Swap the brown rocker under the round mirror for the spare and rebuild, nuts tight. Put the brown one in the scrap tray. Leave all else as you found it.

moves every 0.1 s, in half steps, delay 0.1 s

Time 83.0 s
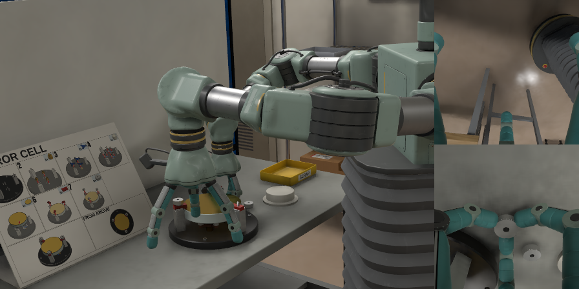C516 R495661665500600500599500512021t500481632i516508633m484508632e548573703 L480609505500600500499500600142t500582647i571459647m429459647e536553462

Rt500499500i501500500m499500500
R502500499t500498500i502501500m499501500
Rt500497500i503502500m498502500
Rt500496500i504502500m497503500
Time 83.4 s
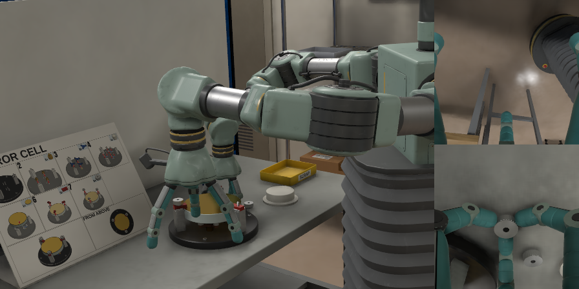C516 R495662665500600500599500512025t500479632i518509633m483509632e548574703 L480609505500600500499500600142t500582647i571459647m429459647e536553462

Rt500495500i505503500m495503500
Rt500497500i503503500
hold
hold
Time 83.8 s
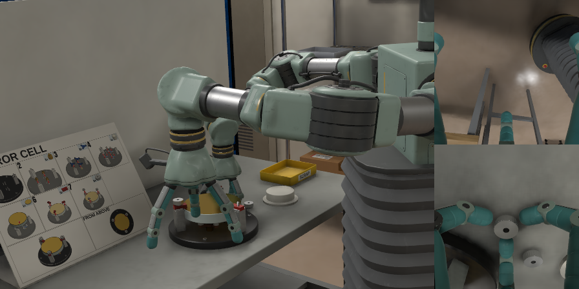C516 R495662665500600500599500512035t500474632i522513632m478512632e547574703 L480609505500600500499500600142t500582647i571459647m429459647e536553462

Ri501501500
Rt500500501m500501501
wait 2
R502478499500524500500t500501500i499500500m501500500
R504454501500550500500
R504416501500582500500
R501386498500602500500
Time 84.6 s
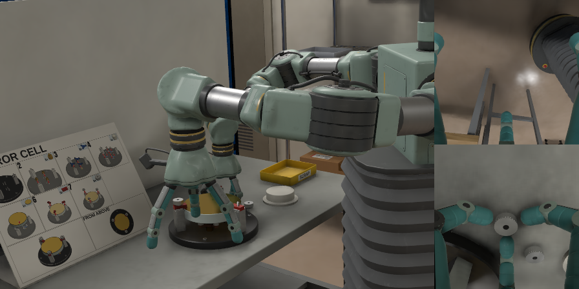C516 R495659665500600500600500497034t500475633i522513632m478513633e549572704 L480609505500600500499500600142t500582647i571459647m429459647e536553462

R491366481500614500500
R476362455500618500500e471446477
R453388419501618498500
R431420388501620498500
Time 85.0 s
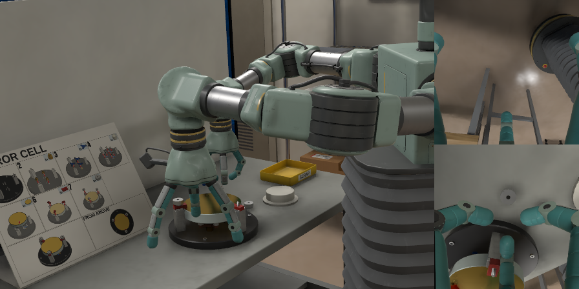C516 R493638661499600499579500439034t500475633i522513632m479513633e547564703 L480609505500600500499500600142t500582647i571459647m429459647e536554462

R419454366501620498500
R416474354500620500500
R420482355500620500500
R426480363500620500500
